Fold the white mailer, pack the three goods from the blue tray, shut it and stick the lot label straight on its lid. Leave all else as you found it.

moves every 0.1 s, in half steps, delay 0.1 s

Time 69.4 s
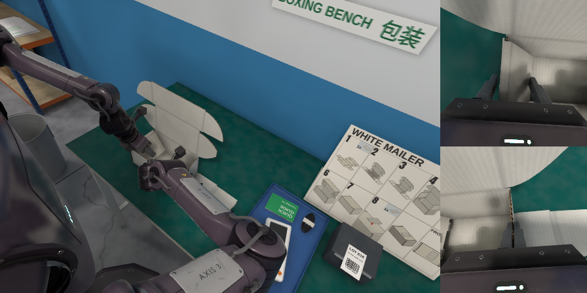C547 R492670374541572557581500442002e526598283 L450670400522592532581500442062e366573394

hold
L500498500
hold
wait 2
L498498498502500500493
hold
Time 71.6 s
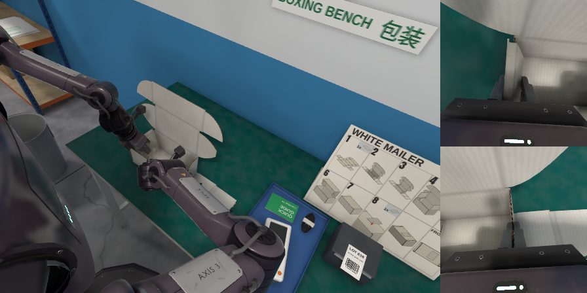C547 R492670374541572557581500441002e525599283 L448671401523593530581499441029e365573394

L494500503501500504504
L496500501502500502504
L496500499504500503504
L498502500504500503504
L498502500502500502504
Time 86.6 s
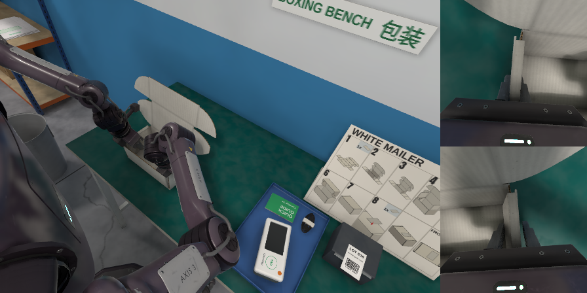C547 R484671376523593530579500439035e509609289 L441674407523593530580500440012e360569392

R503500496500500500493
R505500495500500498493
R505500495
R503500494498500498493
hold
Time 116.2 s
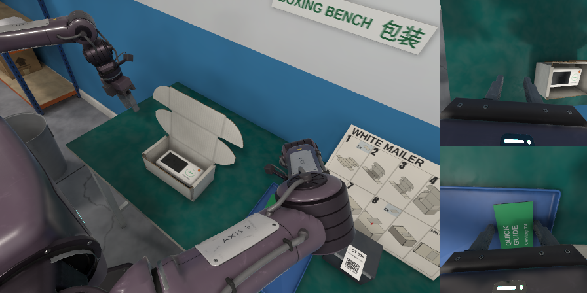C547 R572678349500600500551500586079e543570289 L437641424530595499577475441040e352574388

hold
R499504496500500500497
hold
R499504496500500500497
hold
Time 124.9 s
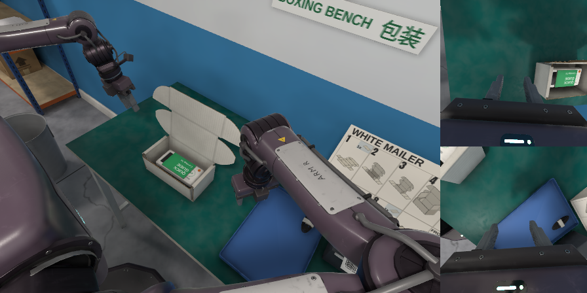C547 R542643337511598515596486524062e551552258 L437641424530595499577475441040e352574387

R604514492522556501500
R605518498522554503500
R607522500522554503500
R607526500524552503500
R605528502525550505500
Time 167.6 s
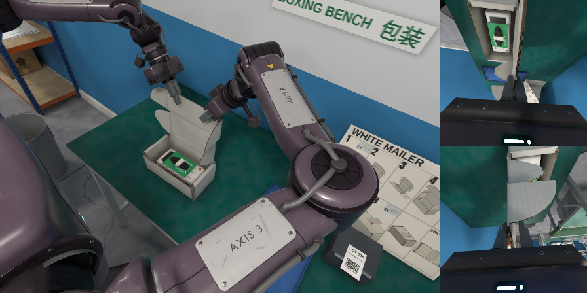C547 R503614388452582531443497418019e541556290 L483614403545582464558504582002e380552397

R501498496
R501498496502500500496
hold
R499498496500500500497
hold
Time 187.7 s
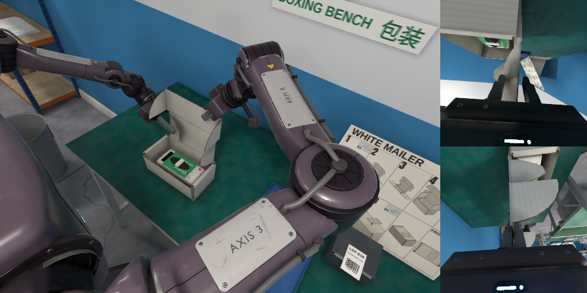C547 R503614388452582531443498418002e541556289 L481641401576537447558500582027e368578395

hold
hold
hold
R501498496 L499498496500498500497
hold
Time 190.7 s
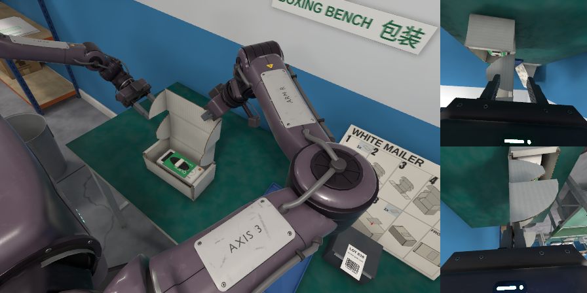C547 R503614388452582531443498418002e541556289 L459637417573549453554499584052e357572391

L489490507507506511500
hold
L501498496
R499498496500500500540 L501498496500500500528
R499498496500500500540
R499498496500500500540
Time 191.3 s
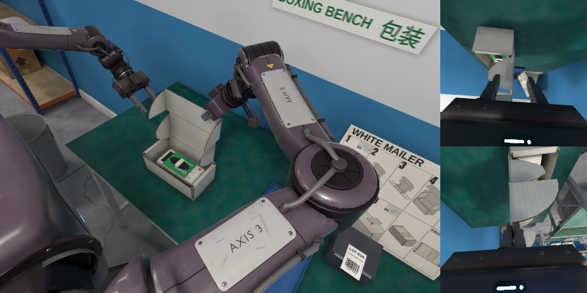C547 R503614388452582531443498418002e541556289 L456636420567558453557500582052e361568393

R499498496500500502540
R499498496500500502540
R501500496500500500540
R501500496500500500540
R501498496500500500534
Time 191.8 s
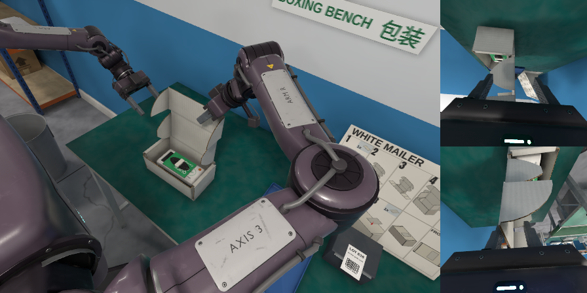C547 R503614388452582531443497418046e541556289 L456636420567557453557500582080e361568393

hold
hold
R505494495 L496500499498500500500
R524470483 L473504508489494505500
R549450468 L449510517476484515500
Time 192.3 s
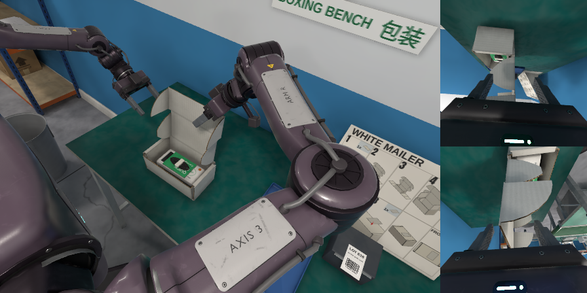C547 R503614388452582531443497418080e541555289 L456636420567557453557501582080e361568393

R565468450 L454518510452472528500
R573502439 L472528498432462537500
R573526439497504504500 L487534492423458544500
R562540444490514513500e520518458 L495534491423458548500
R542554455476538531500 L502534488423460550500
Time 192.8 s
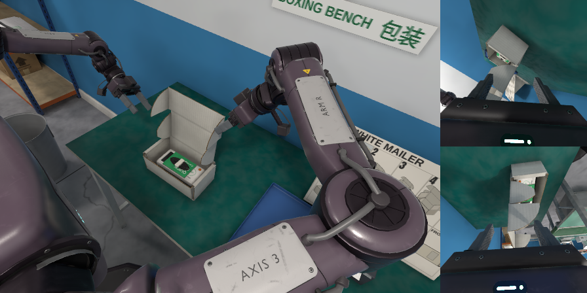C547 R520610375451582531442496419080e547554277 L446642422567550445525554580080e365571395

R527562465463560549500 L506532487423462550500
R516568472454566558500 L512532485424466552500e569530515
R511568475448564560500 L519532482424468554500
R507568481444562559500 L527532479424470556500
R502568486441558561500 L533534478423474560500
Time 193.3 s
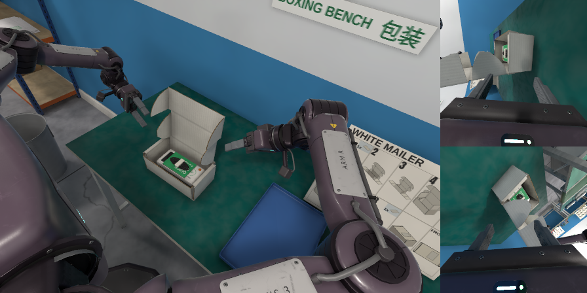C547 R528627367434568533425443467080e551570270 L449652419566538435467592520080e380580399

R495568493439552562500 L542532475425476561500e602542496
R490568501435548562500e475550553 L546530470432480557500e572544488
R485568506431542561500e466534570 L549532454452486540500e542542486
R480566511429538561500e451532592 L550530446475492521500e528538486
R476566517425534561500e429540607 L531518462491498509500
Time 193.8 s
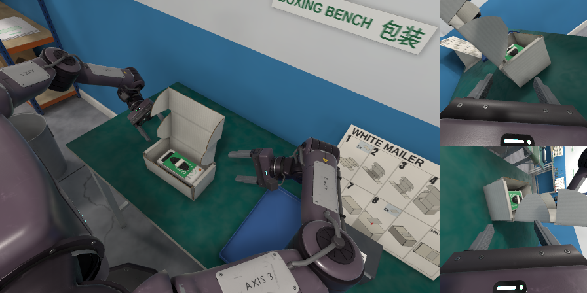C547 R527647366417545534472414544080e546585280 L461661412564526428429556458080e400591397

R469562520428528555500e416552602
R448550523451518538500e422556570
R432540523475510521500e440548542
R452524512491504509500
hold
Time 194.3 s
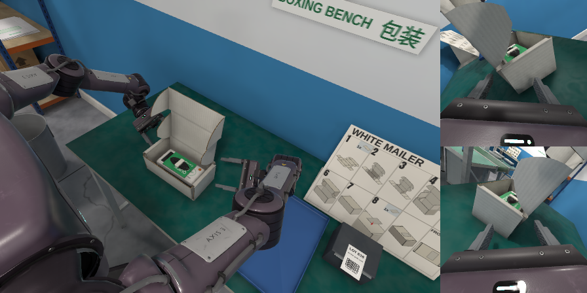C547 R516663373410526534517448584080e528598300 L465664408563526427427551455080e402594396

R501498496500500498500
hold
R494498497 L501498494
R483498504 L512498484e500506498
R472498510 L526498473e496510497
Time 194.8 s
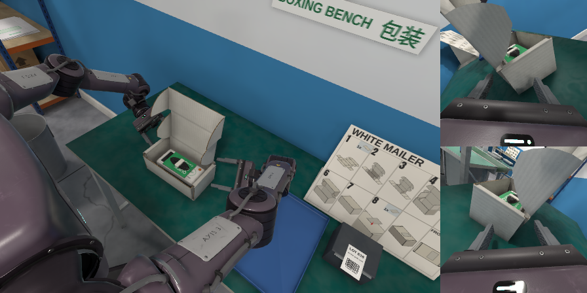C547 R514664374410526534517449584080e526599301 L465664408563526427427551455080e402594396

R474498511 L525496477e498508498
R483498506 L518496484e500506498
R490496501 L510496489e504504499
hold
hold
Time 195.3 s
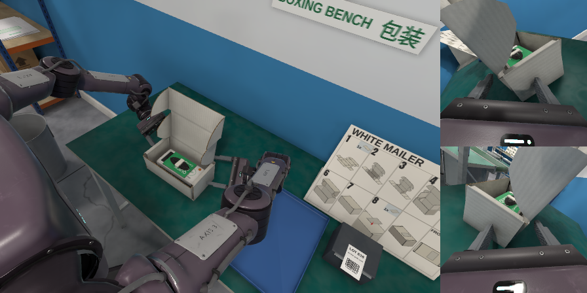C547 R510664376410526534517449585080e524599303 L469664404563526427427551455080e400595396

R492496499502502500480 L505496491500498498480
hold
hold
hold
hold
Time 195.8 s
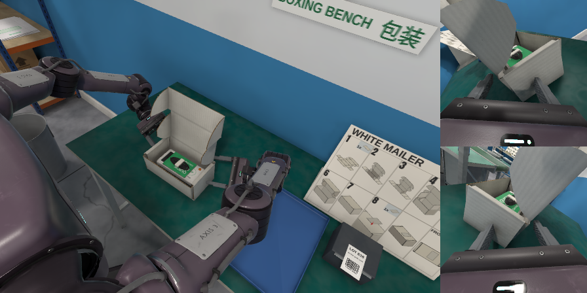C547 R510664376410527534516449584072e524599303 L469664404563527427427551455080e399595396

hold
hold
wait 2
R488494500 L507494493
R490496499 L505496493
R494496497 L503496494
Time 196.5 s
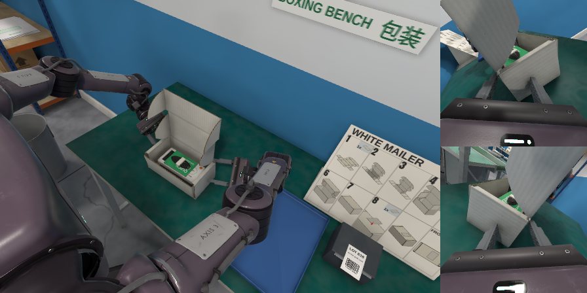C547 R510664376410527533516449584061e525599302 L469664404563527427426551456063e399595396

R497496496 L499496496
R499496494 L496496497
R501496492 L496496499
hold
R501496494
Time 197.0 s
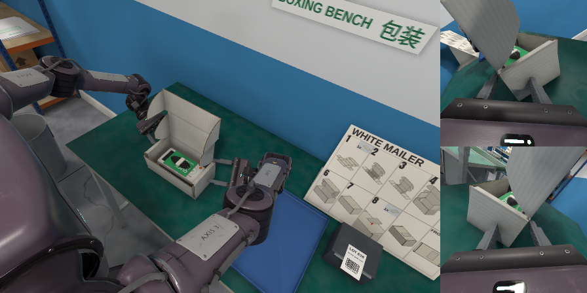C547 R511664376410526534517449584061e525599302 L468664405563526427427551455061e399595396

hold
R499496496
hold
hold
L499496494
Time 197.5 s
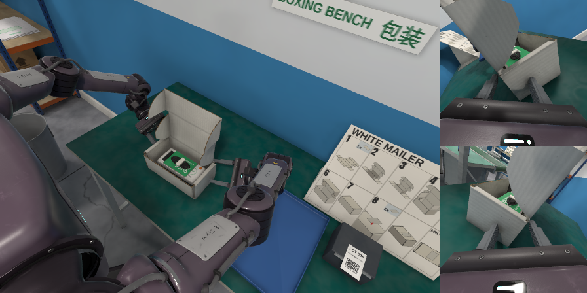C547 R511664376410526534517449584060e525599302 L468664405564526427427551455061e399595396

hold
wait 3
Le496498499
Le488496502
R510494487500500500540 L486494502
R534490472500500500540 L463490519
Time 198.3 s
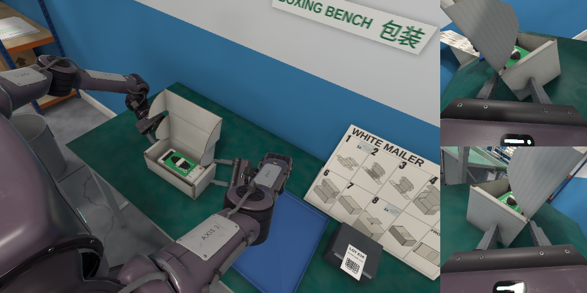C547 R511664376410526534517449584060e525599302 L468664405564526427427551455061e397594397

R556486459500500500540 L447484535500500500500
R565484452500500502540 L440482544
R558476461517494490540 L446484539516506484500
R537468477548482470540 L465486521544514456500
R524462489569472455500 L479488505563522436500
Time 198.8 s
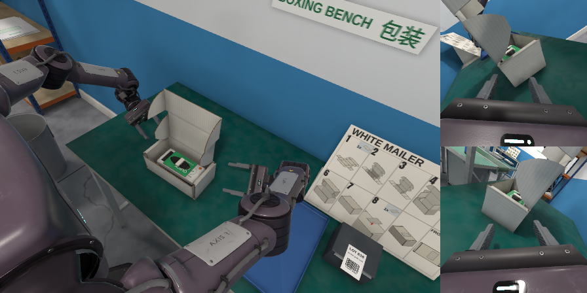C547 R525661367410527534514444582085e533595296 L455661415563526427429557459061e394589398

R517462494577468450500 L486488500572524431500
R517462496577464450500 L490490499572524431500
R517462496575460450500 L492492499572526433500
R516462500575456450500 L494492499573528435500
R514462502573452451500 L492492499573528435500
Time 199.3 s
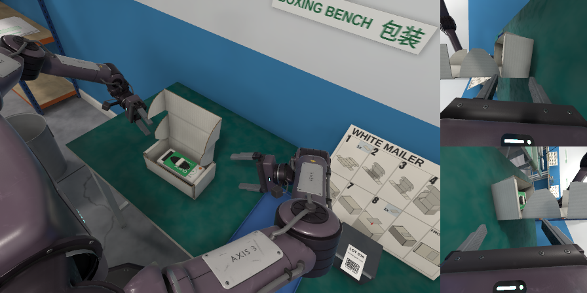C547 R531651366416544531461410522110e544582285 L451659416566532432479595524061e379583398

R514460502571450453500 L492492497573530435500
R514462502569448453500 L495494495575530437500
R512462504567444455500 L497494494575532439500
R510460503564440456500 L499496492575534439500
R507460505562438456500 L501496492575534441500
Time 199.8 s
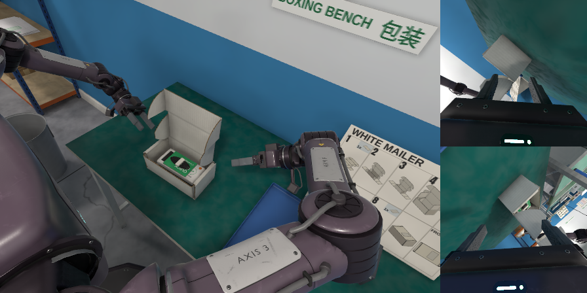C547 R535641368425560527437448442110e547566281 L449657416568538437543549576061e369577396

R507462507562436456500 L501498492576534442500
R505460509560434458500 L503498490576538442500e492494497
R505460509556430459500 L504500488576540446500e490504497
R503460510554426459500e474458525 L506502487578540446500e491502495
R501460510552424461500e476466525 L506502487578540446500e489500494
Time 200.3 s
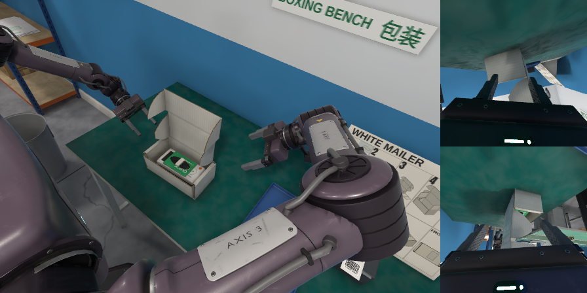C547 R537630371437574522483515403110e543549283 L450657414569544443572462558061e365574395

R501460510549424462500e474468525 L506500487578542448500e491500495
R501460510546420462500e472470527 L508502485579544450500e491502495
R488466515539430467500e472476528 L521504479568538457500e496504499
R464476527527450477500 L543508465546526470500
R441486536514472488500 L543506465526514483500
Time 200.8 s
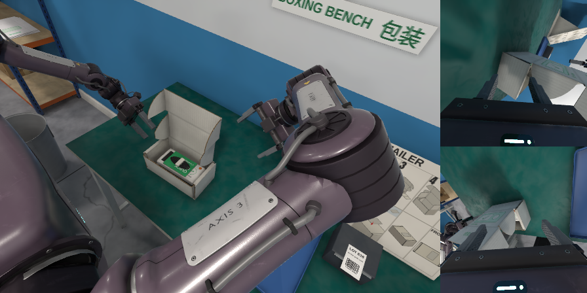C547 R536620375451585518558547434110e537540287 L453659410571550450549414485061e361574393

R421496544 L523502481
R411498546502498500500
R409500548 L498498498500500500500
R431498535
R468498514
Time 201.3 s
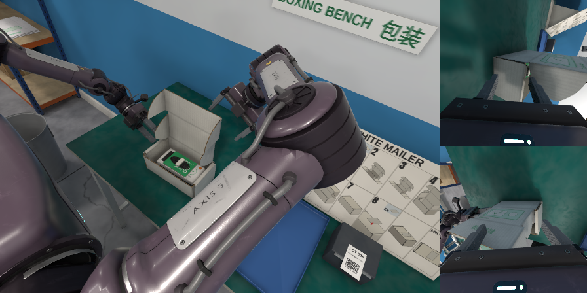C547 R515618388453587517569548445110e530539296 L459660406571550451541413472061e363574393

hold
hold
hold
hold
L498498500
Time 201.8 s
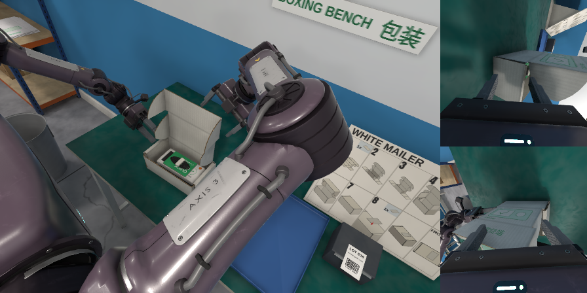C547 R511618390453587517568548445110e529540298 L459660406571550451541413472061e363574393

L498500502
hold
hold
L510504489
R497500494 L517512482500498500500
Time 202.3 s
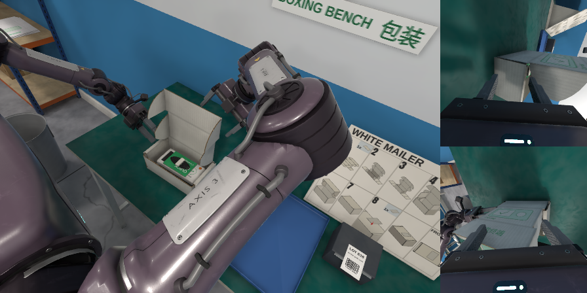C547 R511618390453587517568548445110e529540298 L459660407571550451541413472061e363574394

R486500482500498500500 L512514487
R476500469 L503510494
R464500451 L500504498
R456506438
R455516431
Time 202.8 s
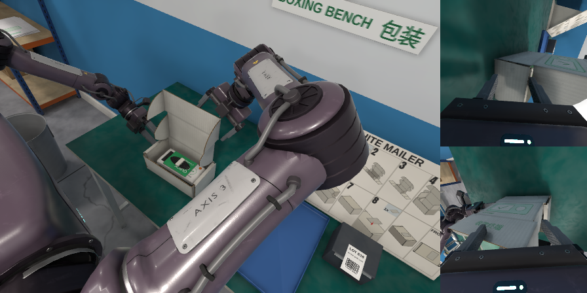C547 R507619386453587517569548445110e532538293 L461663405572550452541413472061e364576394

R457526434502498498500e521498463
R458536438
R462544440504500499500
R465552445504500497500
R469560449504498497500
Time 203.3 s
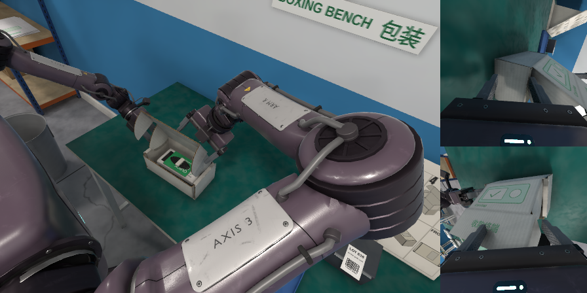C547 R494627367454587519569548447110e539538281 L461663405572550452541413472061e364576394

R472564454504498497500
R475566458504500497500e510524501
R480568467505500495500
R487566476505500495500e511542512
R494560483504500497500e515552506
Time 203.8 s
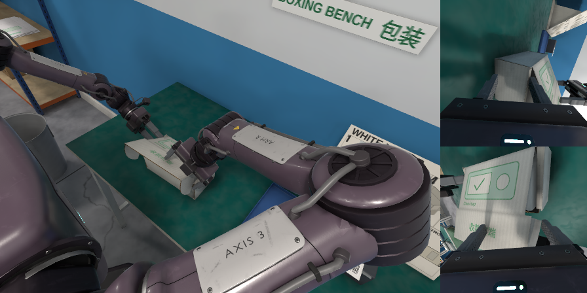C547 R487645356457587523571548449110e543545279 L461663405572550452541413472061e364576394

R496552487504500499500
R495548489504500499500
R493544489503500496500 L496496497
R491536489503500496500 L485484494
R489526490e503526504 L474470486
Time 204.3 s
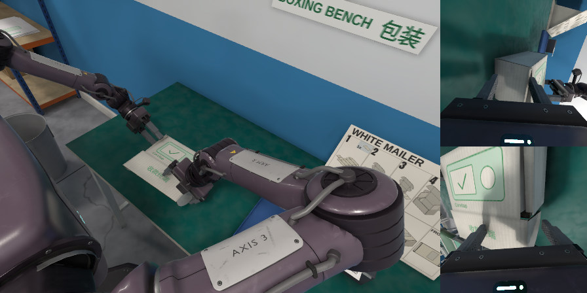C547 R485660353459588526572548451110e546555281 L461663405572550452541413472061e364576394

R493514491 L470474466
L471486446502500498500
L472494438
L472496436
L471496431
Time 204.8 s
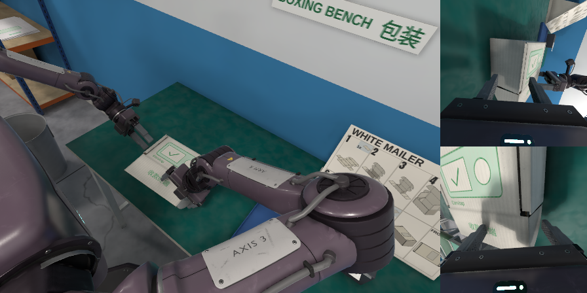C547 R484663352460588527573548451110e546559281 L453659395572550452541413471061e353573388

L471498431502500500500
L478506439502500498500
L487512448503500496500
L494508469502502498500
hold
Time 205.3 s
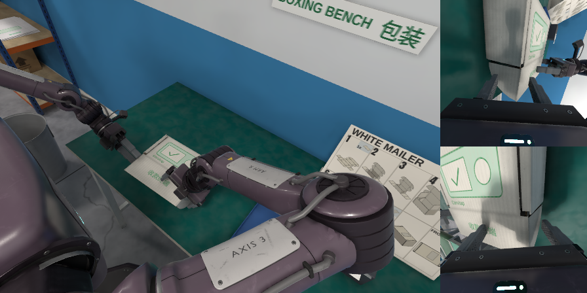C547 R484663352460588527573548451110e546559281 L447660378573550453540413470061e343573381

hold
L500500498
hold
R500500498
R502500498 L500498498
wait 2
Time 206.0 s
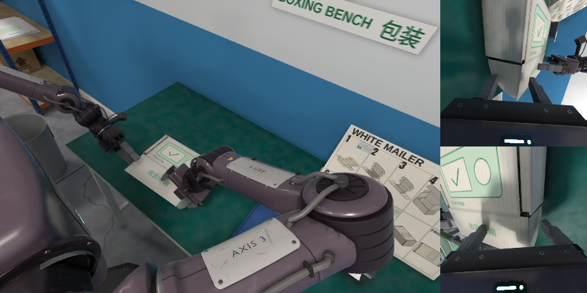C547 R484663352460588527573548451110e546559281 L447660377573550453540413469061e343573381

hold
R498502498509502495500 L505506491504500497500
R496506497515502490500e508514489 L512510484509500493500
R492504497511500491500e505522495 L510506483
R492502499e502520500 L506500489504500499500
R494500501e499512504 L503498492
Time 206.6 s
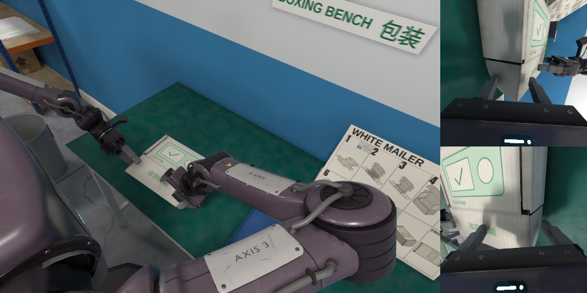C547 R484664352464587533575548455110e547561279 L449662375574550455537414466061e344574381

R496500503 L503498494
R498502502504500497500 L503500496502500498500
R500502500509500495500 L500502498507500495500
R500504500509500493500 L500502500511500493500
R502504498509500493500 L502502500511500493500
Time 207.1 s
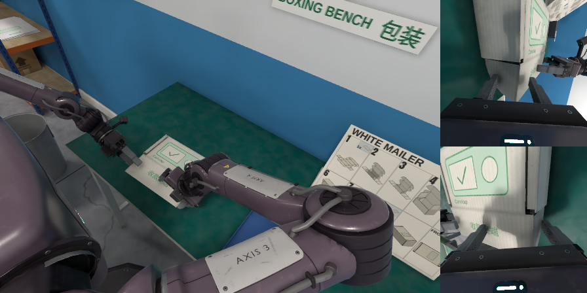C547 R483664353466586536576549456110e548563279 L450662374575550456535414463061e344574381

R502504498507500493500 L502502500509500495500
R502506498507500493500 L502502500507500495500
R504506499505500495500 L500500500504500497500
R504506497 L498500500502500498500
R507506495501500496500 L496500501502498498500
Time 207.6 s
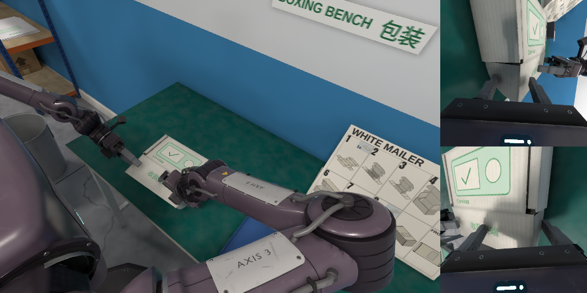C547 R483665353469585543578548460110e548564278 L450663374577549460531415457061e344574381

L496500501502498498500
R511508493503502494500 L496498501504500497500
R513508492505502493500e503512492 L496500501506500497500
R513508494505502493500e506520489 L498502502506500497500
R513510496505502491500e505522493 L502500500509500495500
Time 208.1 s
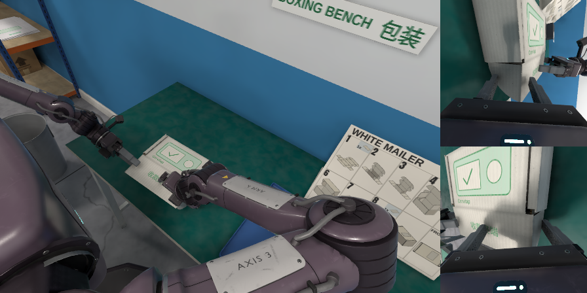C547 R483665353470584546579549462110e549565276 L448663376579548462530416455061e342574379

Le502500502
hold
hold
hold
hold
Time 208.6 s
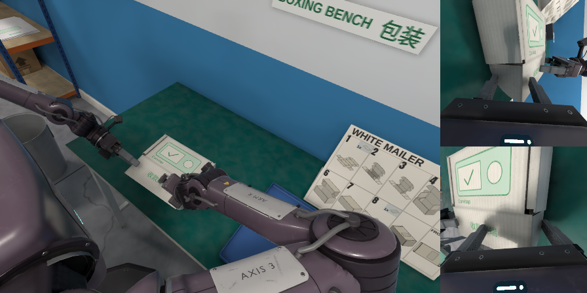C547 R483665353472583549580548464110e550568274 L448664376580548464528417451061e342574379

hold
L503500496
L504500497
hold
hold
L500498498
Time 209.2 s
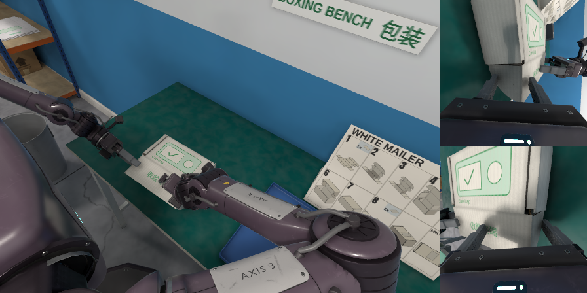C547 R483665353472582549580548464110e550568274 L449664376580548464528417451061e343574380

hold
R509506495492502499500 L501496496496500503500
R505504495483502506500 L501494494487500508500
R501500494477502509500 L503492494480500513500
R499496494477500509500 L501490494480502513500
R495496493483500508500 L501492492484502512500
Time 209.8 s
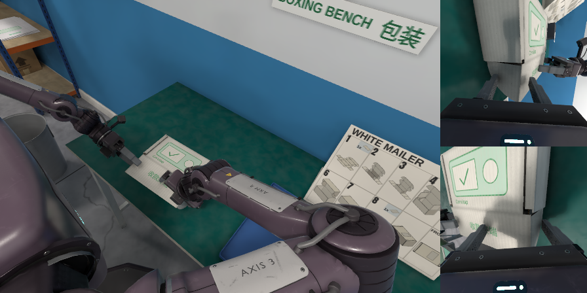C547 R484665353467586539577549458110e549567275 L449663375577549459534415460061e343574380

R495496495489500505500 L501494492489500509500
R494496497494500503500 L503496494
R496498499 L503498496
R498500500 L503498494
R498500500 L503498494
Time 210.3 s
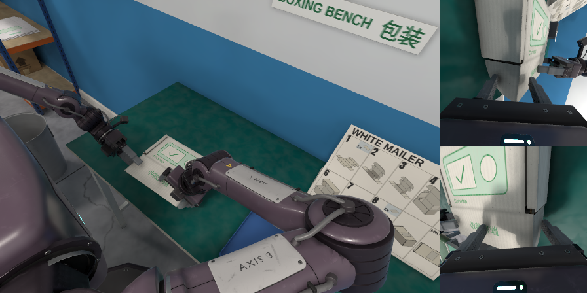C547 R482664352464587533575548454110e548566278 L450662374574550455538414466061e344574382

R498500500 L503498496
hold
hold
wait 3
L498500498
hold
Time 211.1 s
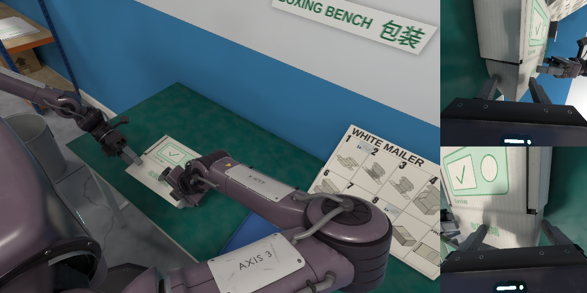C547 R482664353464587533575548454110e548566278 L450662374574550455538414466061e345574382

hold
hold
R500500498502500498500
R502500498504500497500 L500500498502500498500
R503502496504500497500 L500500498507500495500
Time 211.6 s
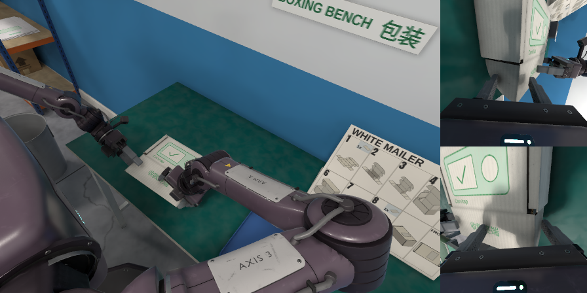C547 R482664353464587534575548455110e548566278 L450662374574550455538414466061e344574382

R503504496507500495500e500498500 L500502498509500495500
R502504498509500493500 L502502498509500495500
R504504499509500493500 L502502498509500493500
R502504500507500495500 L500502500509500493500
R502504500507500495500 L500502500507500495500
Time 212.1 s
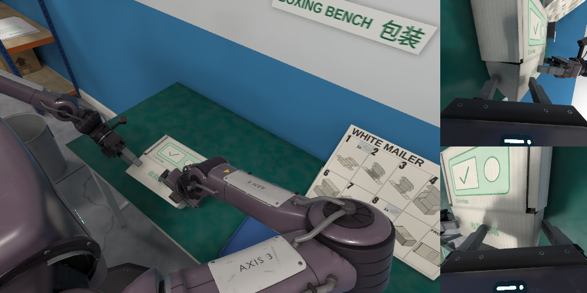C547 R483665353468586540577548458110e549566277 L450663374577549459533415460061e344574381

R502504500507500495500 L500502498504500497500
R504504501505500495500 L502500498504500497500
R504504501 L500500498
R506506499503498496500 L498500500502500498500
R506506497 L498500502
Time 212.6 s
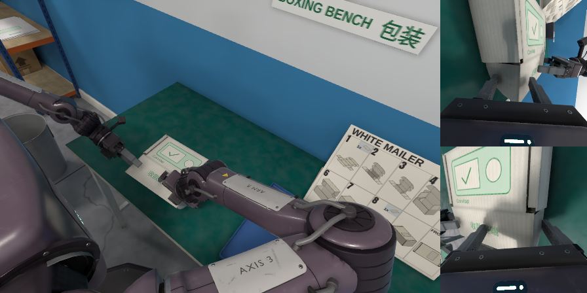C547 R483665353470585544578548460110e549567276 L450663374578549461530416456061e344574381

R508506497503500496500 L498500502502500498500
R511506495503500496500 L496498501504500499500
R511506493505500495500 L496500501506500497500
R509504495507502493500 L500500502507500495500
R507506495505502493500 L500500500506500497500
